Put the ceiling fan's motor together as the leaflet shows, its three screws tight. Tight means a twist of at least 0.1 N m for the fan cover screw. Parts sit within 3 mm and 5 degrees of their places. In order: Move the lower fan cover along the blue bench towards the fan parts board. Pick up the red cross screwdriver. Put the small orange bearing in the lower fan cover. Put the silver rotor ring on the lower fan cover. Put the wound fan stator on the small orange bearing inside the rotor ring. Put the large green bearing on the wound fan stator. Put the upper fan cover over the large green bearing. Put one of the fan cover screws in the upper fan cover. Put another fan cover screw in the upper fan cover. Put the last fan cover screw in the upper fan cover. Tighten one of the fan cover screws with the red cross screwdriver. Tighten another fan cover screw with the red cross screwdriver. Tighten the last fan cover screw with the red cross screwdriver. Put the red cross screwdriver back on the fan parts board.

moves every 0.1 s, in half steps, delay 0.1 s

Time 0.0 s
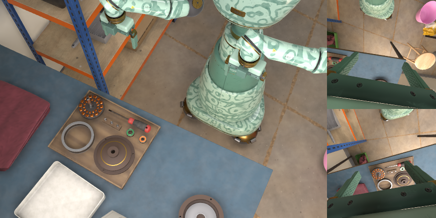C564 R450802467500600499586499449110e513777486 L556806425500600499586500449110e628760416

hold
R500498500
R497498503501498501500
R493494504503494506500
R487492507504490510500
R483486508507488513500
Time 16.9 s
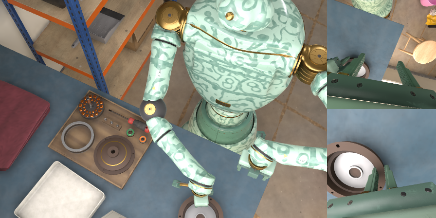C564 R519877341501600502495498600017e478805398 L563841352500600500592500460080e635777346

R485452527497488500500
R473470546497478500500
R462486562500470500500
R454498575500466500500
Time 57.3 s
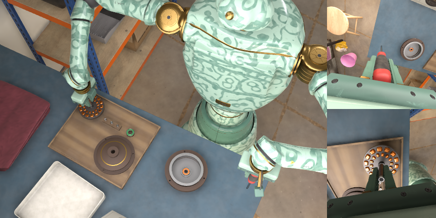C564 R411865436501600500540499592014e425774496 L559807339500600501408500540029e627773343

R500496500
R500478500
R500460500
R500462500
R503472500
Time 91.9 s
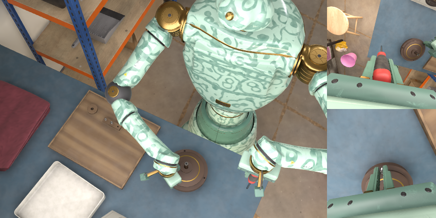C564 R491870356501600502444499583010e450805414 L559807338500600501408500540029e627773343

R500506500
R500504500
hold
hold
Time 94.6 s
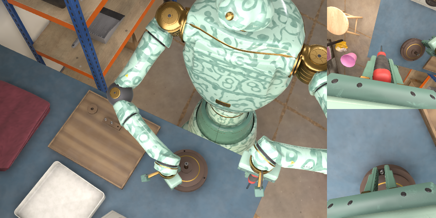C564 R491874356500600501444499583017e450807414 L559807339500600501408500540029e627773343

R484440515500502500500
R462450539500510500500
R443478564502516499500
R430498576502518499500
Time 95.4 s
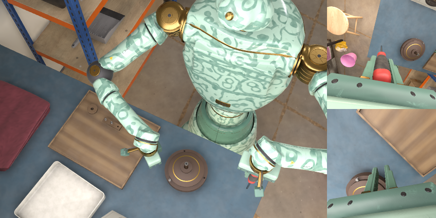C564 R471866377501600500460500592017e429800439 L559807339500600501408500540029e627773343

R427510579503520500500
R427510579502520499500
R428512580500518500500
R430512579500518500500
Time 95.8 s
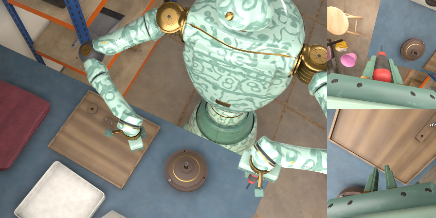C564 R454869396501600501475500597017e423796459 L559807339500600501408500540029e627773343

R431514578500518500504
R428512580500518500500
R429514578500518500497
R440522566501516502500
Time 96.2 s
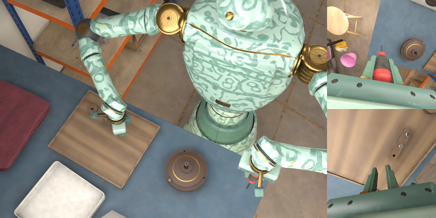C564 R441871410501600500487500599020e421789477 L559807339500600501408500540029e627773343

R455530550503512500500
R475522527
R492508509500502500500
hold
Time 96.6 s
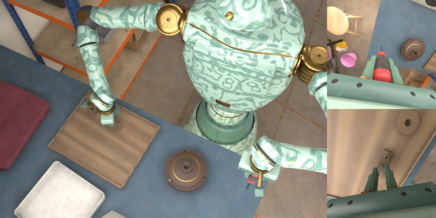C564 R433876419501600501494499600018e421787481 L559807339500600501408500540029e627773343

hold
hold
hold
R502498499
hold
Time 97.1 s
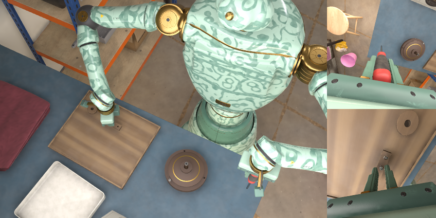C564 R433876419501600501494499600018e421787481 L559807339500600501408500540029e627773343

hold
hold
R503506500
R506514501
R506512501
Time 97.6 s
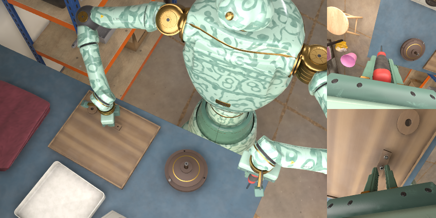C564 R433877419501600501494499600018e422788481 L559807339500600501408500540029e627773343

hold
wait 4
R500498503
hold
hold
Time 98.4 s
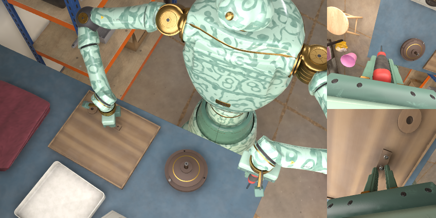C564 R434878419501600501494499600018e422788481 L559807339500600501408500540029e627773343

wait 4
R500498503
hold
hold
R501500502500500500482
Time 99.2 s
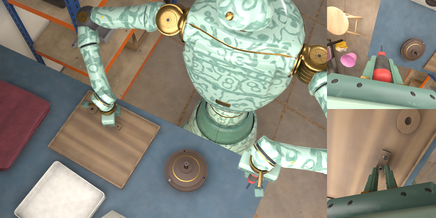C564 R434878419501600501494499600013e422788481 L559807339500600501408500540029e627773343

hold
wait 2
R500496500
R502482499
R502468499
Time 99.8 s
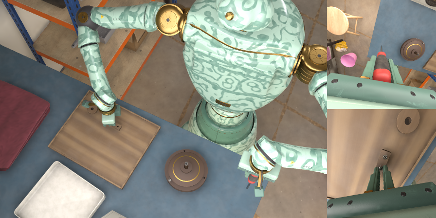C564 R434877419501600501494499600010e422787481 L559807339500600501408500540029e627773343

R502474499
hold
hold
hold
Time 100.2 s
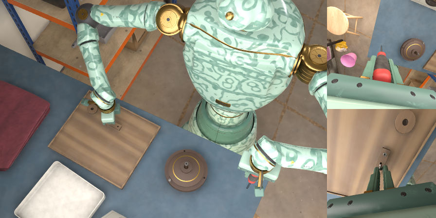C564 R434873419501600501494499600010e421786482 L559807339500600501408500540029e627773343

R505460496
R516426488
R547432469500506500500
R576460451500514500500
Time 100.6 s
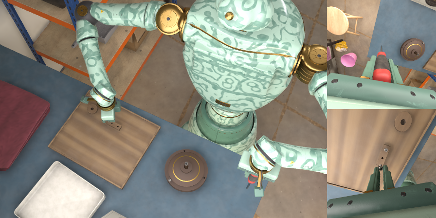C564 R438862416501600500496500600010e421784482 L559807339500600501408500540029e627773343

R592476439502516499500
R597482436502516499500
R598484437500516500500e504532401
R596484438498516501500
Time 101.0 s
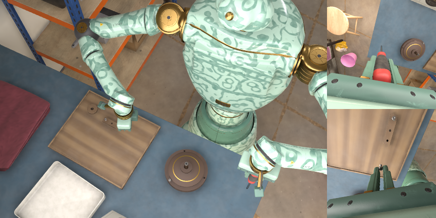C564 R458858403501600501508499600010e421792464 L559807339500600501408500540029e627773343

R594484438500514500500
R595488437499514498500
R597488436499516498500
R600484436499516498500
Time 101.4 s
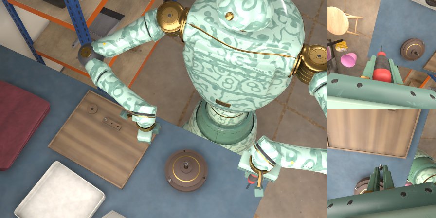C564 R478856389501600501518499598010e427796440 L559807339500600501408500540029e627773343

R599482439500516500500
R598484440500516500500
R596484438499516498500
R597484436499516498500
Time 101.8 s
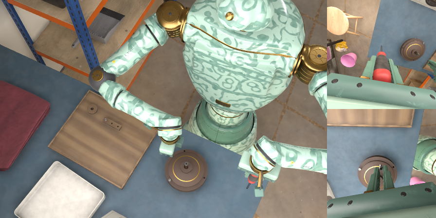C564 R501852375501600501531499595010e440796418 L559807338500600501408500540029e627773343

R595484437499516498500
R595484440499514498500
R595488440497514500500e590496436
R589496442497514500500e589504449
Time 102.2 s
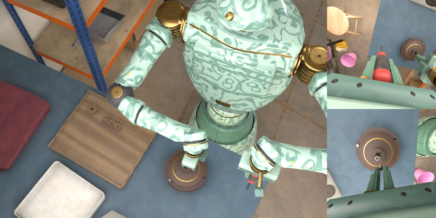C564 R521849362501600501541499591010e458793402 L559807338500600501408500540029e627773343

R558518463499510498500
R523536485
R503546498
R498548501
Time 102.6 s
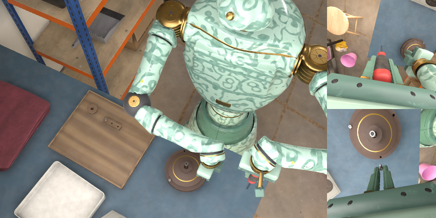C564 R527856358501600501544499590010e467797399 L559807339500600501408500540029e627773343

R498546501
R500546500
R500546500
R500542500
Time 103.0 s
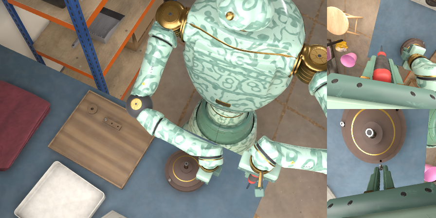C564 R527866358501600501544499590010e469804401 L559807339500600501408500540029e627773343

R501526502
R501510502
hold
hold
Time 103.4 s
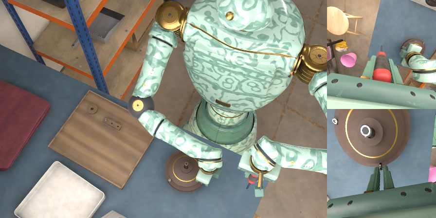C564 R527869358502600500544499590010e470806401 L559807339500600501408500540029e627773343

R497500500504500499500
R497502500508500497500
R498502501508500497500
R498502501
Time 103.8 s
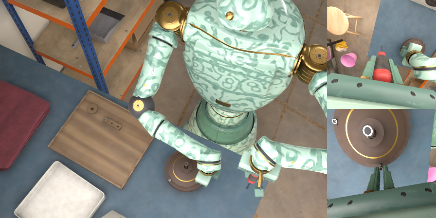C564 R526870358503600504544495590010e470806401 L559807338500600501408500540029e627773343

R498504501
R500506500
R500504500
hold
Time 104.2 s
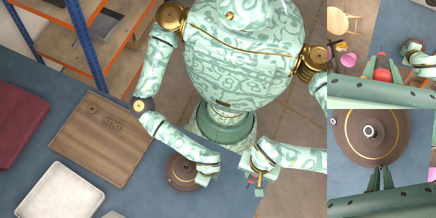C564 R526871358503600505544494590010e470807401 L559807339500600501408500540029e627773343

hold
R500502503
hold
R500502503
R500502500
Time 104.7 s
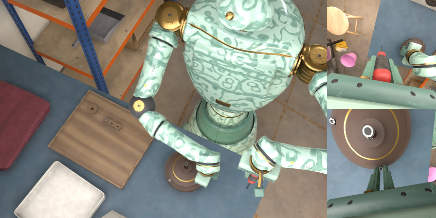C564 R526871358503600505544494590010e470807402 L559807339500600501408500540029e627773343

R500506500
R501508502
hold
hold
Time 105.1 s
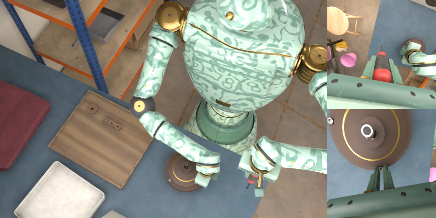C564 R526873358503600505544494590010e471808402 L559807338500600501408500540029e627773343

hold
R500504500
R500510500500500500514
R500508500500500500507
hold
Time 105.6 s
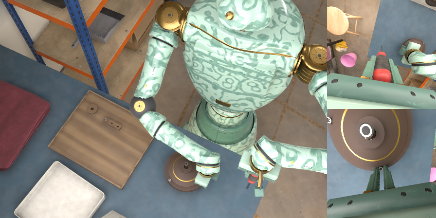C564 R526874358503600505544494590023e471808402 L559807339500600501408500540029e627773343

R500502503
R500496503
R498464504
R495428504
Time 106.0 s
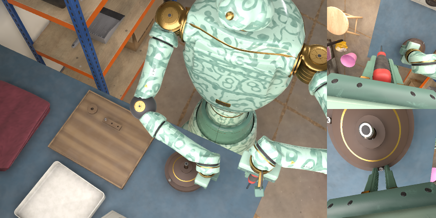C564 R526873358503600505544494590017e470807402 L559807338500600501408500540029e627773343

R497408502
R495412506500502500500
R465436524500506500500
R433464544500510500500
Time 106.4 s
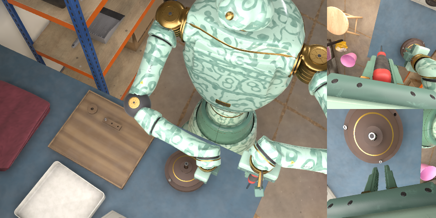C564 R525856359503600504545495589017e463797400 L559807338500600501408500540029e627773343

R413488557500512500500
R407504559501514502500e415502563
R405510563501514502500e418506573
R405512563501514502500e421504581
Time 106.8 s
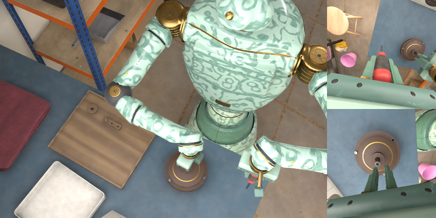C564 R504854372503600503554496584017e445796413 L559807339500600501408500540029e627773343

R406512565501514502500
R406512565501514502500
R406510562498514501500
R406512562498514501500
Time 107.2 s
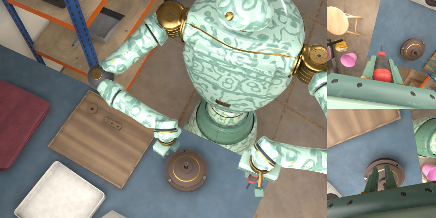C564 R487856383503600502561497579017e430795433 L559807339500600501408500540029e627773343

R408510561501514502500
R409510559501514502500
R411508558500514503500
R412508560500514500500
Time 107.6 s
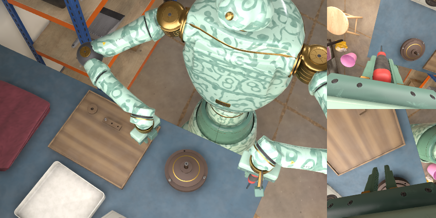C564 R468859395503600501569497572017e422792454 L559807339500600501408500540029e627773343

R409508559500514500500
R408512558500514503504
R407512556500514503500
R407512556498514501497
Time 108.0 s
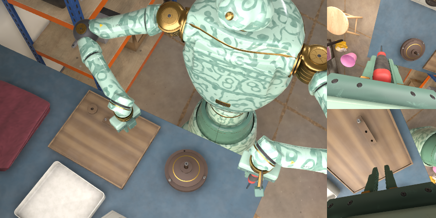C564 R448861407502600500576498565021e420787473 L559807339500600501408500540029e627773343

R407512559498514501500
R410514557498514501500
R429524545500510500500
R454536533500506500500
